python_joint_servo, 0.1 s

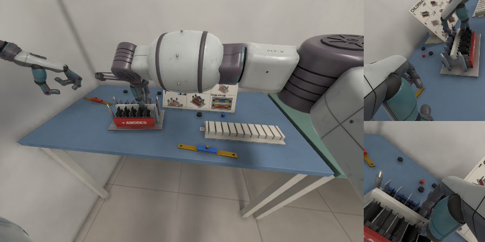R joints 135 -5 -92 92 59 -75 79, 654 388 101, 5 4 -100, 90 42 6, 12, tips 21 41 153, 30 74 154, 6 73 155. L joints 1 74 64 99 98 -87 -27, 531 693 165, 1 0 -100, -91 42 -1, 25, tips 24 -27 133, 25 -90 135, 9 -55 93. Torso joints 280. Camera 256 31 418, 71 28 -65, 37 -93 0
right.servo_j([2.350, -0.093, -1.609, 1.607, 1.033, -1.312, 1.371])
right.gripper.move(0.012)
right.move_thumb(0.021, 0.041, 0.153)
right.move_index(0.030, 0.074, 0.154)
right.move_middle(0.006, 0.073, 0.155)
left.servo_j([0.023, 1.288, 1.123, 1.721, 1.715, -1.513, -0.476])
left.gripper.move(0.025)
left.move_thumb(0.024, -0.027, 0.133)
left.move_index(0.025, -0.090, 0.135)
left.move_middle(0.009, -0.055, 0.093)
torso.move(0.280)

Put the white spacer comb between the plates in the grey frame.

right.servo_j([2.351, -0.087, -1.617, 1.631, 0.993, -1.303, 1.391])
right.gripper.move(0.000)
right.move_thumb(0.021, 0.045, 0.152)
right.move_index(0.030, 0.072, 0.154)
right.move_middle(0.006, 0.072, 0.154)
left.move_thumb(0.024, -0.027, 0.134)
left.move_index(0.025, -0.090, 0.136)
